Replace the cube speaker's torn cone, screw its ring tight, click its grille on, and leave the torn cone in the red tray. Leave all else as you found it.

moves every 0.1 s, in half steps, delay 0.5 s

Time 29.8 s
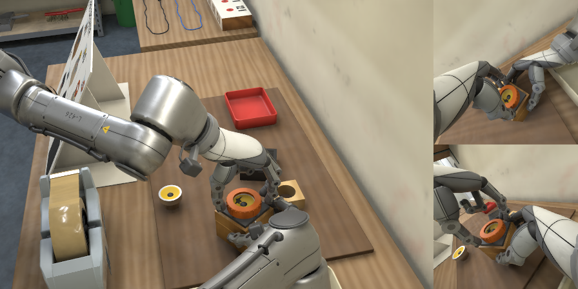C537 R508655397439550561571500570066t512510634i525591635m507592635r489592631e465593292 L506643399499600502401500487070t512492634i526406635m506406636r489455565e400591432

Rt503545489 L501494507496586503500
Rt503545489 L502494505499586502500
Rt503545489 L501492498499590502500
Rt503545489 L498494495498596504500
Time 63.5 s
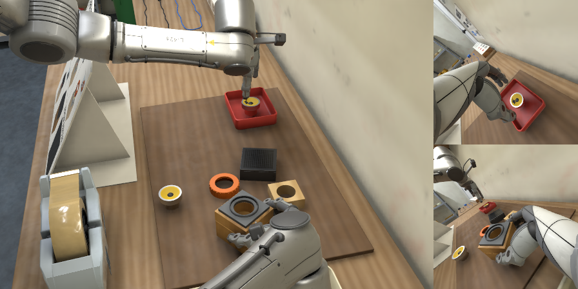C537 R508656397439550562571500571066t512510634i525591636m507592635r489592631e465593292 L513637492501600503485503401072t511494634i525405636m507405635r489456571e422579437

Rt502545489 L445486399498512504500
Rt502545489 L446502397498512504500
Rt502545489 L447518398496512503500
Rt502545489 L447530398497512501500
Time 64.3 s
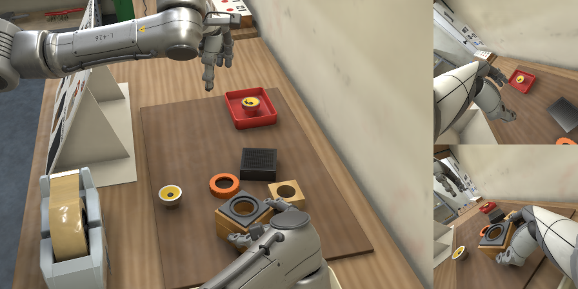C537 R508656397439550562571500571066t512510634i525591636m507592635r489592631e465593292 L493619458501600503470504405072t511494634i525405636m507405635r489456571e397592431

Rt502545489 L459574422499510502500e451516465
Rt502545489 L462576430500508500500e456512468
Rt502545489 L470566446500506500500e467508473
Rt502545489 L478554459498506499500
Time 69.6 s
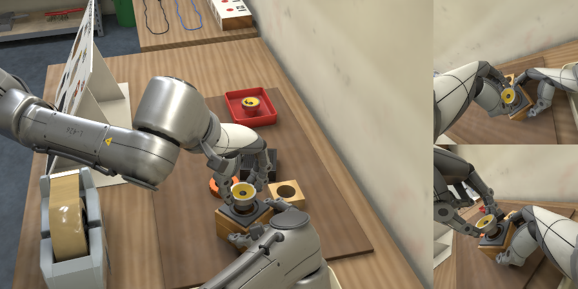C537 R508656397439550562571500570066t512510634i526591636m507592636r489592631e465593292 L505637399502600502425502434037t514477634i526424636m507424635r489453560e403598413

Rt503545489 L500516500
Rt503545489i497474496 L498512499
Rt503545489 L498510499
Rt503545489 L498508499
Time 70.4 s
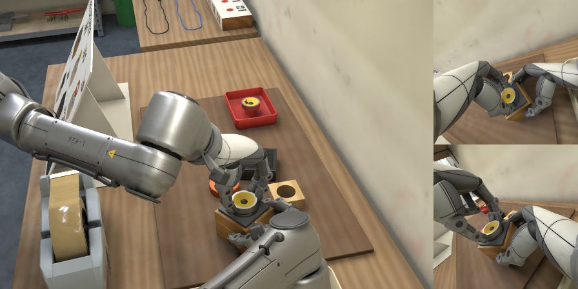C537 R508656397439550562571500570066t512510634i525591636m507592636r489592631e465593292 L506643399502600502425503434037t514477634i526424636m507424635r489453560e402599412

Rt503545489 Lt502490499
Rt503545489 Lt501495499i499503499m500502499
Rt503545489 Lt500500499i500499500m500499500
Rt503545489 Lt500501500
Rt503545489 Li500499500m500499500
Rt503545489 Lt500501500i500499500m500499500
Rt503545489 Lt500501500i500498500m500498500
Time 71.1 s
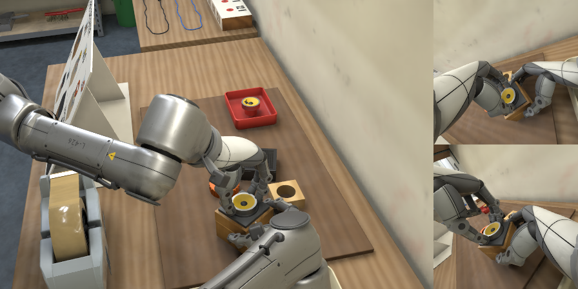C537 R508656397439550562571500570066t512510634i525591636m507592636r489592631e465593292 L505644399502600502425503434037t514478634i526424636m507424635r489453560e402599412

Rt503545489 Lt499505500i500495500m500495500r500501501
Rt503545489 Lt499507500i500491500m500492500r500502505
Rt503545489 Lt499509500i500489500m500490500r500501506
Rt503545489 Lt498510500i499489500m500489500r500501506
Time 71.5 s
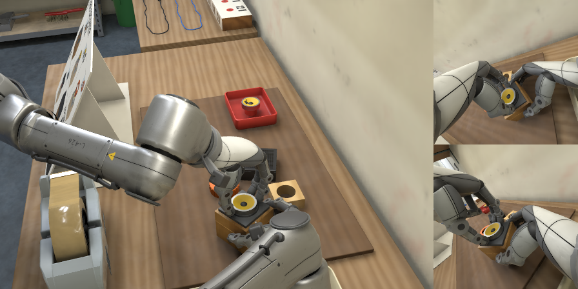C537 R508656397439550562571500570066t512510634i525591636m507592636r489592631e465593292 L505644399502600502425503434041t514480634i526422636m507422635r489453560e402599412

Rt503545489m499487498 Lt498510500i499490500m500489500r500501506
Rt503545489 Lt498510500i500490500m500490500
Rt503545489 Lt499508500i500491500m500491500r500501503
Rt503545489
Rt503545489
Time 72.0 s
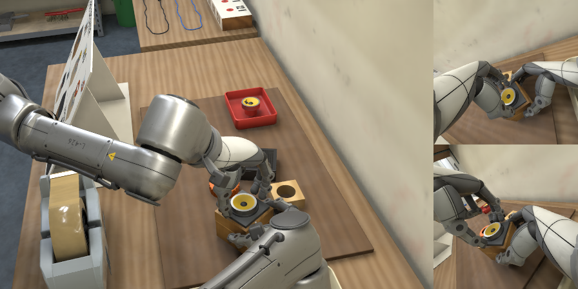C537 R508656397439550562571500570066t512510634i525591636m507592636r489592631e465593292 L506644399502600502425503434060t512488634i526411636m507412636r489455565e402599412

Rt503545489
Rt503545489
Rt503545489
Rt503545489 L500496500
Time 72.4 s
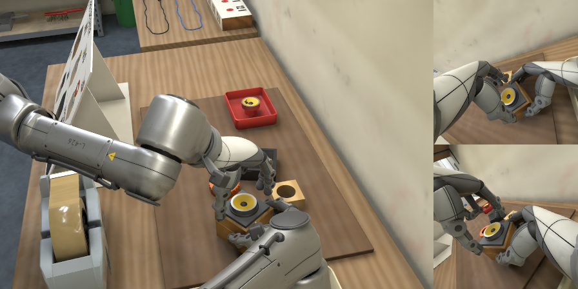C537 R508656397439550562571500570066t512510634i525591636m507592636r489592631e465593292 L505644399502600502425503434085t510500634i526398636m507399636r489457571e402599412

Rt503545489 L500490500
Rt503545489 L497480501
Rt503545489 L496472503500498500500
Rt503545489 L492476519499490502500
Rt503545489 L489488539499478502500e503498504
Rt503545489 L481506562499458502500e502502496
Rt503545489 L476520580499440502500e508504481
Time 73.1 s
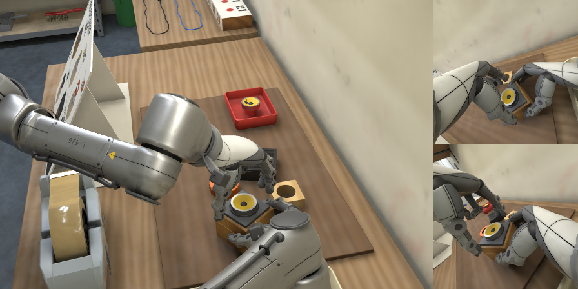C537 R508656397439550562571500570066t512510634i525591636m507592636r489592631e465593292 L506643399502600502425503434087t510501634i525397636m507397636r489457571e402599412

Rt503545489 L473534585499428502500e517506468
Rt503545489 L474546584499422502500e528502465
Rt503545489 L477550569500432500500
Rt503545489 L484548552502450501500
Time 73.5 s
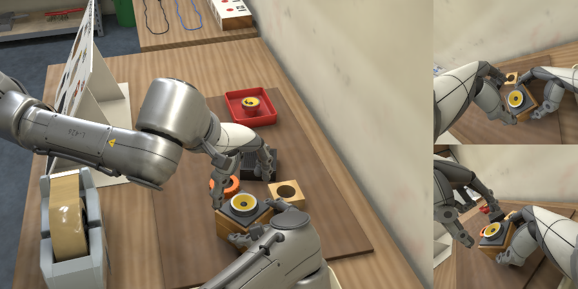C537 R508656397439550562571500570066t512510634i525591636m507592636r489592631e465593292 L504639405502600501433502426087t510501634i525397636m507397636r489457571e402599413

Rt503545489 L490538533502468501500
Rt503545489 L492526519500482500500
Rt503545489 L496514507500492500500
Rt503545489r499494500
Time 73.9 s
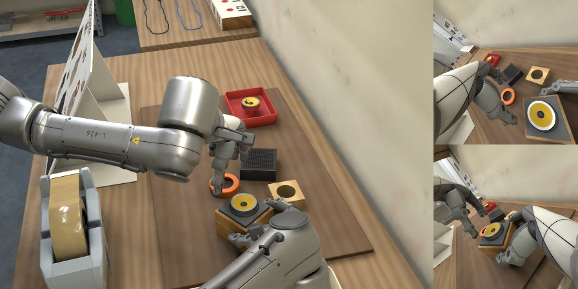C537 R508656397439550562571500570066t512510634i525591636m507592636r489592631e465593292 L499647423500600499478500402087t510501634i525397636m507397636r489457571e406600406

Rt503545489
Rt503545489 L498498499
Rt503545489 Lt500501500i500498500
Rt503545489 L498502499t500498500i500502500m500503500
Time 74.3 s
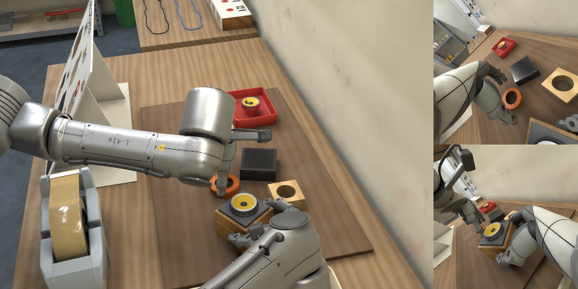C537 R508656397439550562571500570066t512510634i525591636m507592636r489592631e465593292 L497655429500600499499499400087t510501634i525397636m507397636r489457571e408599404

Rt503545489 L498510499t501494500i500506500m500507500
Rt503545489 L498518499501500498500t501491500i500509500m500510500
Rt503545489 L497520501t502490500i500510500m500511500
Rt503545489 L497518501t502490500i500510500m500510500
Rt503545489 L498512499t502490500i500510500m500510500
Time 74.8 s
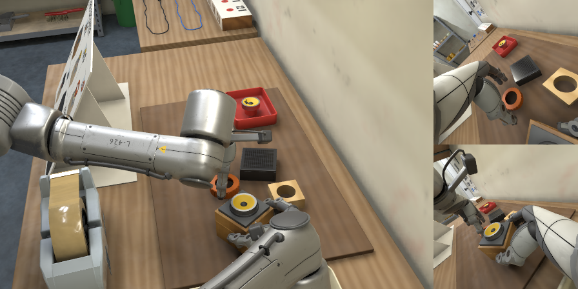C537 R508656397439550562571500570066t512510634i525591636m507592636r489592632e465593292 L497655429500600500499500400087t510501634i525397636m507398636r489457571e408599404

Rt503545489 L498506499t502491500i500510500m500505500
Rt503545489 Lt500497500i500504500
Rt503545489 L498496499t500494499i500504499m500505499
Rt503545489 L498490499t501477496i499511498m500513497r500499497
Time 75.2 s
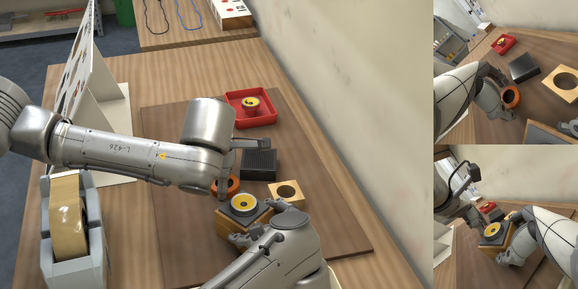C537 R508656397439550562571500570066t512510634i525591636m507592636r489592632e465593292 L497659429501600500499500400062t512489634i525409636m507411636r489457571e408600404

Rt503545489 L499478497500504500500t503462490i498519496m499519494r500500497
Rt503545489 L500464496502510501500t504458487i498520495m499520493r500500497
Rt503545489 L503444486502520501500t504458487i498523495m499522493r500500497e490498519
Rt503545489 L509428471500532500500t504461489i498522496m500521494r500500497e484498526
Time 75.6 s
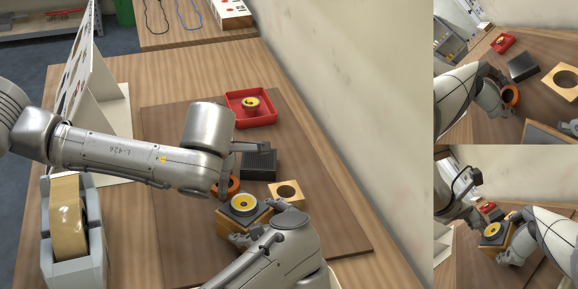C537 R508656397439550562571500570066t512510634i525591636m507592636r489592632e465593292 L497660429501600500499500400053t513485634i526415636m507415636r489457571e408600404

Rt503545489 L513422450500546500500t503464490i498520496m500519494r500499497e484498526
Rt503545489 L517426432499558502500t502470493i498516497m500516496r500499497e488498523
Rt503545489 L521440416499562502500t501477496i498513498m500513497r500499497e494496520
Rt503545489 L526458407500560500500t501482497i498510499m500510498r500499497e504494513
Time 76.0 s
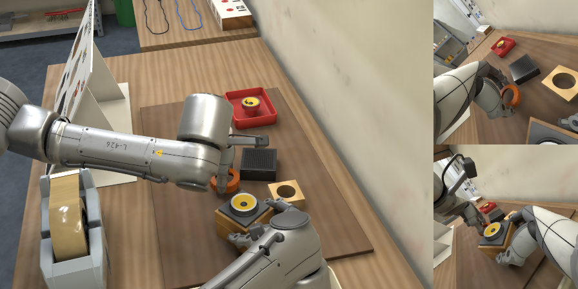C537 R508656397439550562571500571066t512510634i525591636m507592636r489592632e465593292 L497653428500600501492501400050t513483634i526417635m506417635r489456567e406600405

Rt503545489r500494499 L523482413500550500500t501485498i499508499m500509498e509496505
Rt503545489 L519502429497536501500t501487498i499507499m500507498r500499498e510498498
Rt503545489i499474496 L513514450497522501500t501482498i499509499m500509498r500499499
Rt502545489r500493500 L509514471498512499500t502475496i499512498m500512497
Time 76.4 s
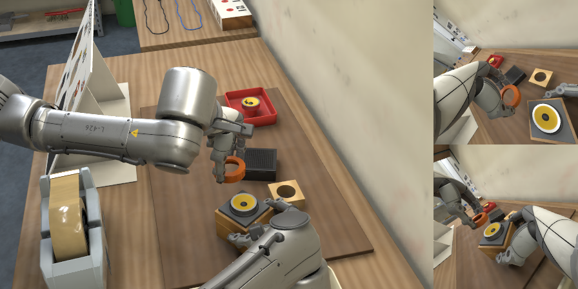C537 R508656397439550562571500571066t512510634i525591636m507592636r489592632e465593292 L501638415500600501456501410050t513484634i526417636m507417635r489455563e403600410

Rt502545489 L503510486t502470494i498514497m499514496
Rt502545489i498474496 L500504496498502499500t502470493i498515497m499515496
Rt502545489 Lt502470493
Rt503545489 L498498499t502471494
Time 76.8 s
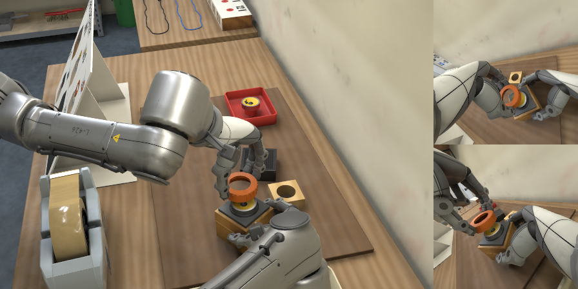C537 R508656397439550562571500571066t512510634i525591636m507592636r489592631e465593292 L505637401500600501433501426051t513485634i526417636m507417635r489454560e405599410

Rt503545489 Lt502472494m500514496
Rt503545489 L500500500t502472495i499514498
Rt503545489 L498504504t502474495i499513498m500513497
Rt503545489 L498508504t502475495m500512497
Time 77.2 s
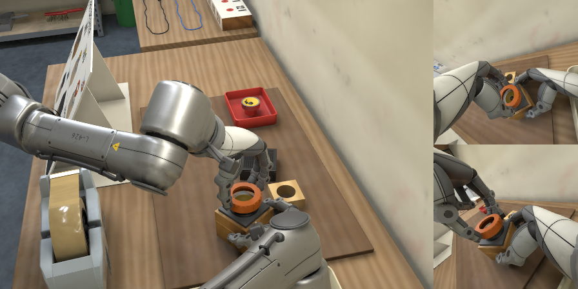C537 R508656397439550562571500570066t512510634i525591636m507592636r489592631e465593292 L505639399500600500431500428050t513484634i526417635m506418635r489454560e404599410

Rt503545489 L499512502t502476496i498512498
Rt503545489 L500512500t501477496m500511497
Rt503545489 L498510499t501477496
Rt503545489 L498506499t502477496
Rt503545489 L498502499t502475495m500512497
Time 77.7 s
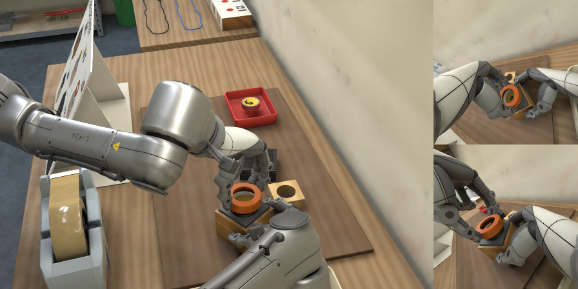C537 R508656397439550562571500570066t512510634i525591636m507592636r489592631e465593292 L505640399500600500431500428050t513484634i526417636m507418635r489454560e404599410

Rt503545489 L498500499500502500500t502475495
Rt503545489 L498500499500508500500t502474495
Rt503545489 L498500499500524500500t502474495i499513498m499513497
Rt503545489 L500500500500544500500t502473495
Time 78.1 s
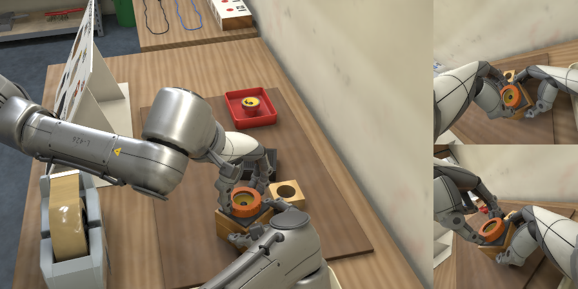C537 R508656397439550562571500570066t512510634i525591636m507592636r489592631e465593292 L505642399500600500431500428051t513484634i526417636m507417635r489454560e404599410

Rt503545489 L501500498500570500500t502473495e484472586
Rt503545489 L501500498500594500500t502474495i498513498
Rt503545489 L501500498497610501500t502474495
Rt503545489 L501500498497616501500t502474495e523402641
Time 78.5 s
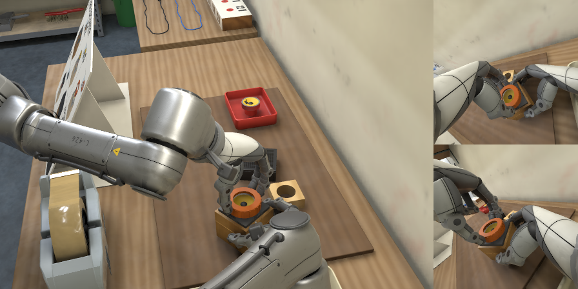C537 R508656397439550562571500570066t512510634i525591636m507592636r489592631e465593292 L505642399500600500426500433050t513484634i526417636m507417635r489454560e403599412

Rt503545489 L500500496497618501500t502474495
Rt503545489 L500500496497618501500t502474495
Rt503545489 L499500497495610502500t502474495m501512497
Rt503545489 L500500500496596503500t502473495
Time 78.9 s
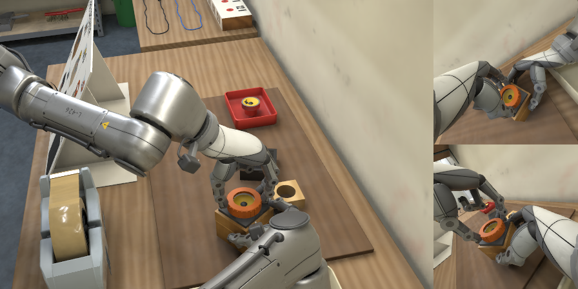C537 R508656397439550562571500570066t512510634i525591636m507592636r489592631e465593292 L506642399500600502401500489050t513484634i525417635m506418635r489454560e401590433

Rt503545489 L499500502498586504500t502472495e611388513
Rt503545489 L499500502500586504500t502473495
Rt503545489 L498500499498588504500t502473495
Rt503545489 L499500497498594504500t501474495
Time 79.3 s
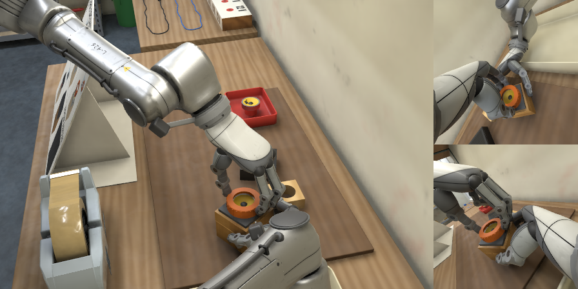C537 R508656397439550561571500570066t512509634i525591636m507592636r489592631e465593292 L506643399501600502424500566051t513485634i525418635m506419635r489454560e416563456

Rt503545489 L499500497501604503500t501475495
Rt503545489 L497500496501614503500t501474495
Rt503545489 L497500496501616503500t501474495e593500400
Rt503545489 L497500496503618504500t501474495
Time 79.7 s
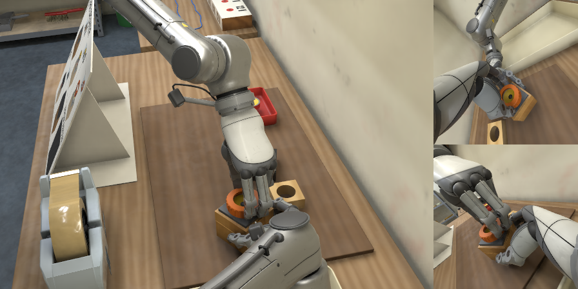C537 R508656397439550562571500570066t512510634i525591636m507592636r489592631e465593292 L506643399501600501477499597050t513484634i526417636m507418635r489454560e434548455

Rt503545489 L497500496504616502500t501475495
Rt503545489r500494500 L496500498504616502500t501475495e563496406
Rt503545489 L496500498504616502500t501475496
Rt503545489 L498500499504602500500t501475495
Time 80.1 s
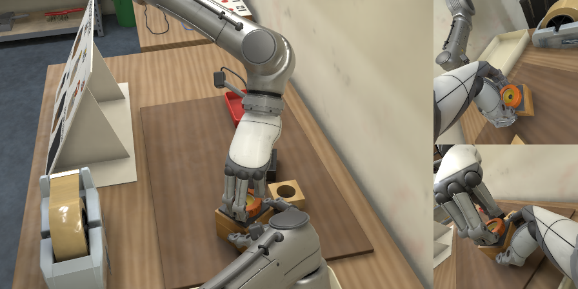C537 R508656397439550562571500570066t512510634i525591636m507592636r489592631e465593292 L506643399502600499552500585050t513484634i526417636m507418635r489454560e449550440

Rt503545489m500487497 L498500499504558500500t502475495
Rt503545489 Lt502475495
Rt503545489i497473496 Lt502474495
Rt503545489 Lt502474495
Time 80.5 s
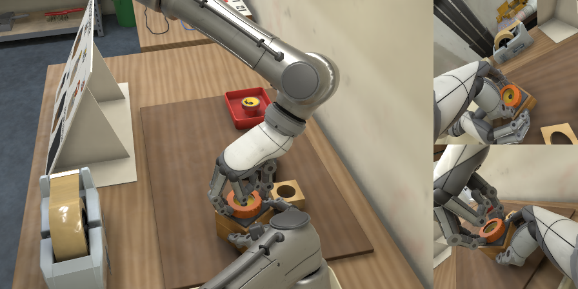C537 R508656397439550562571500570066t512510634i525591636m507592636r489592632e465593292 L505643399501600498598500519050t513484634i526417636m507418635r489454560e460548424

Rt503545489 Lt501484498i499508499m500508498
Rt503545489 L500500500t500497500i500501500m500501500
Rt503545489 L502500501500498500500t500501500i500499500m500499500
Rt503545489 L502500501500494500500
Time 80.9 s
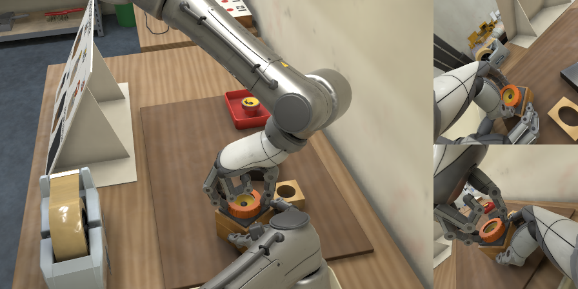C537 R508656397439550562571500570066t512510634i525591636m507592635r489592632e465593292 L505643399500600500600500494050t513484634i526417636m507418635r489454560e462548421

Rt503545489 L500502500500482500500t500501500i499500500
Rt503545489 L498500499501464498500t500501500i499500500m500500499
Rt503545489 L498500499501440498500t499504500i500497500m500497500e492502516
Rt503545489 L497500501500412500500t499506500i500492500m500492500r500502504
Rt503545489 L497498501498394499500t499508500i500489500m500488500r500501506
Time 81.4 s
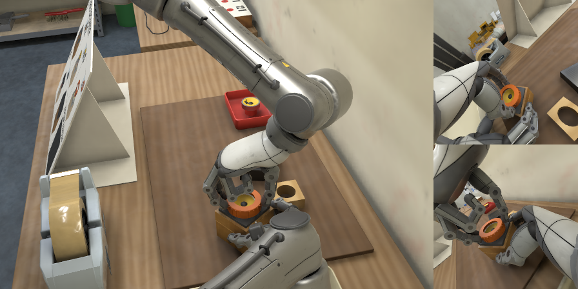C537 R508656397439550562571500570066t512510634i525591636m507592635r489592632e465593292 L505643399500600500600500496054t513485634i526415636m507415636r489454560e462548421

Rt503545489 L496498500498386499500t499505500i500493500m500493500r500501506e446508578
Rt503545489m499487498 L497498501498384499500i500498500r500501506
Rt503545489 L497498501498382499500r500501505e424504589
Rt503545489 L497498501496384498500
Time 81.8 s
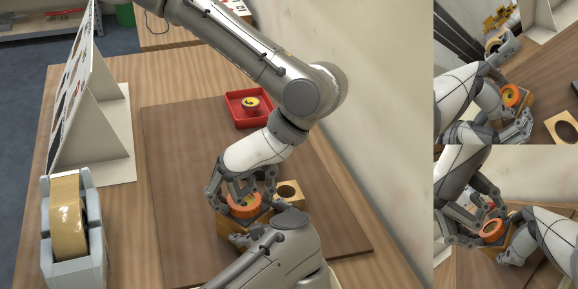C537 R508656397439550562571500570066t512510634i525591636m507592635r489592632e465593292 L506643399500600501593499536062t512489634i526411636m507411636r489454561e460549425

Rt503545489 L497498501497384496500
Rt503545489 L497498501499388497500e427486566
Rt503545489 L495498497497402496500e434498549
Rt503545489 L497496494497414496500e423540527
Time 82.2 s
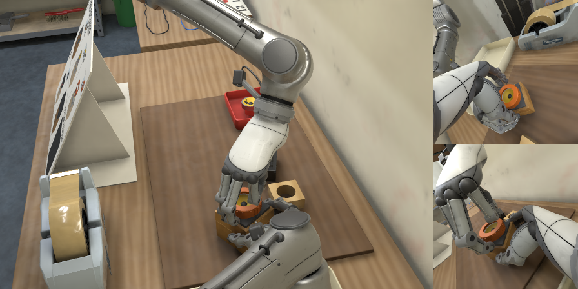C537 R508656397439550562571500570066t512510634i525591636m507592635r489592632e465593292 L506643399500600502536499593074t511494634i525404636m507404635r489456570e446550443

Rt503545489 L494498490497416496500
Rt503545489 L496498491498412495500
Rt503545489 L497500494500408496500
Rt503545489 L500500496502398496500
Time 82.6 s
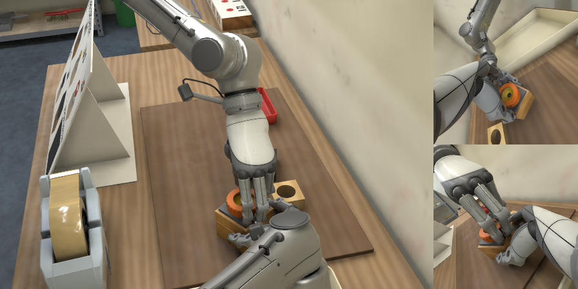C537 R508656397439550562571500570066t512510634i525591636m506592635r489592632e465593292 L506643400499600502460498591074t511494634i525404636m507404636r489456571e431548457

Rt503545489 L501500498502388496500
Rt503545489 L499500497502382496500
Rt503545489 L498500499504380497500
Rt503545489 L499500497505382498500
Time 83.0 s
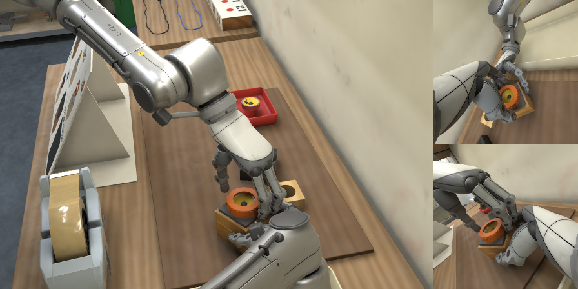C537 R508656397439550562571500570066t512510634i525591636m506592635r489592632e465594292 L505643399498600500414499551074t511494634i525404636m507404636r489456571e412568454

Rt503545489 L497500496504390500500e533548364
Rt503545489 L498498495504430500500
Rt503545489 L497498496504472500500
Rt503545489 L498498499504494500500
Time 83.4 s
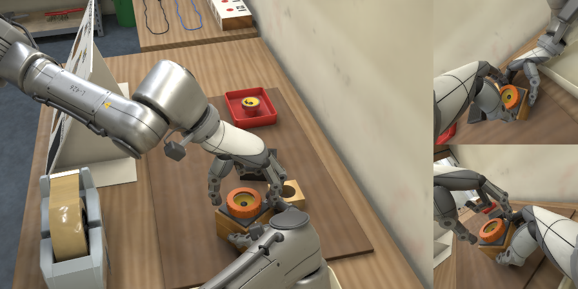C537 R508656397439550562571500570066t512510634i525591636m506592635r489592632e465593292 L506643399500600498404499472074t511494634i525404636m507404636r489456571e400593429

Rt503545489
Rt503545489 L498498499t500499500m500502500
Rt503545489 L498500499502502501500t501495500i500504500m500505500
Rt502545489 L498498499504504502500t501492500i500507500m500508500
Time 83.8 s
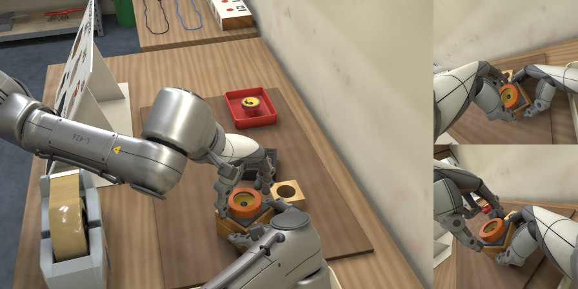C537 R508656397439550562571500571066t512510634i525591636m506592635r489592632e465593293 L506643399500600499431499428074t511494634i525404636m507404636r489456571e404599411

Rt502545489 L498498499502506501500t502490500i500509500m500510500
Rt502545489 L498498499500512500500t502490500i500510500
Rt502545489 L498498499500530500500t501497500i500504500m500505500
Rt502545489 L498498499500552500500t500501500i500500499m500501500
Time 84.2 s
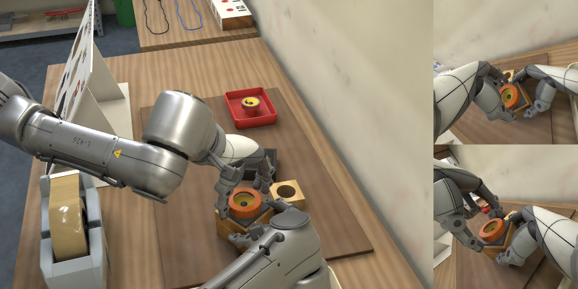C537 R508656397439550562571500570066t512510634i525591636m506592635r489592632e465593292 L505643399500600500431500428071t511493634i525405636m507406636r489456571e404599411

Rt502545489 L500498500500580500500t501485498i499507499m499509498r500500499e482464599
Rt502545489 L500498500499602502500t503468493i499516497m499516495r500500497
Rt502545489 L497498501497614501500t504457487i498521496m499521493
Rt502545489 L498498499496616503500t504458487r500500497
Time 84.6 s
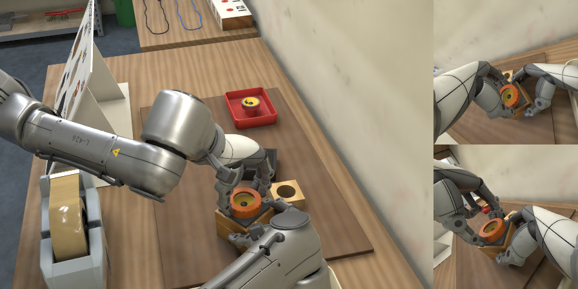C537 R508656397439550562571500570066t512510634i525591636m506592635r489592632e465593292 L505643399500600501423500436054t513484634i526414636m507414636r489456571e403598414

Rt502545489 L499498497496618503500t504457487i498521496m500521494r500500497e567368626
Rt502545489 L499498497496614503500t503460488i498520496m501520494r500500497
Rt502545489r501494499 L500498500495602502500t503464490i499517497m501518495r500499497
Rt502545489i499474496 L499498502496590503500t502470493i499513498m501514497r500499497
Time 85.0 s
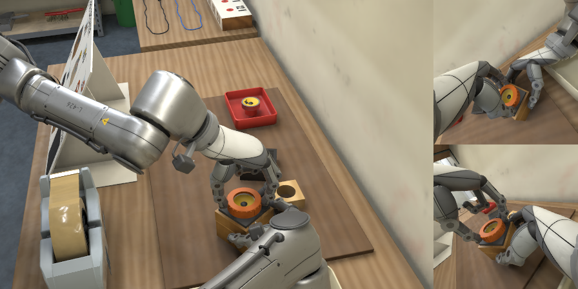C537 R508656397439550562571500570066t512510634i525591636m506592635r489592632e465593292 L505643399500600503400500498050t513483634i526416635m506416635r489456568e401588437

Rt502545489 L500498504498582504500t501476495i499510499m500511498r500499497e606402501
Rt502545489 L501498503500584504500t501480496i498508499m500509498r500499497
Rt502545489r500493500 L500498500500588504500t500483497m500509498
Rt502545489 L498498499500598504500t500482497m500511498r500499499
